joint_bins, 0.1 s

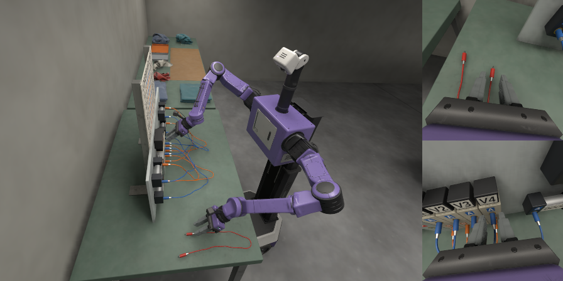R joints 129 39 41 114 36 65 84, 608 -217 141, 73 -16 -67, -21 -98 0, 28. L joints 125 66 29 111 -134 -27 -103, 593 329 50, 73 -13 -67, -18 -98 0, 31. Torso joints 742. Base. Camera 771 780 954, -31 -71 -64, -94 33 8

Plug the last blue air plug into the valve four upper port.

133 130 128 133 130 131 127 93 120 123 132 121 123 132 132 62 128 128 128 128
